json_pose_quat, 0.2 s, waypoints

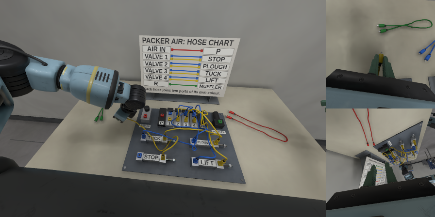R 464 -519 251, 26 70 -67, -94 34 0, 25. L 476 255 78, 11 59 -80, 98 -22 -3, 12. Base. Head 5 50. Camera 174 7 523, 64 6 -76, 9 -100 0
{"right": {"position": [0.464, -0.519, 0.251], "rotation": [0.334, -0.523, 0.749, 0.233], "gripper": 0.025}, "left": {"position": [0.476, 0.255, 0.078], "rotation": [0.211, -0.743, -0.589, -0.240], "gripper": 0.012}, "base": [0.000, 0.000, 0.000], "head": [0.094, 0.870]}

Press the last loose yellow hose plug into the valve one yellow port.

{"left": {"position": [0.480, 0.242, 0.107], "rotation": [0.174, -0.779, -0.576, -0.176], "gripper": 0.000}}
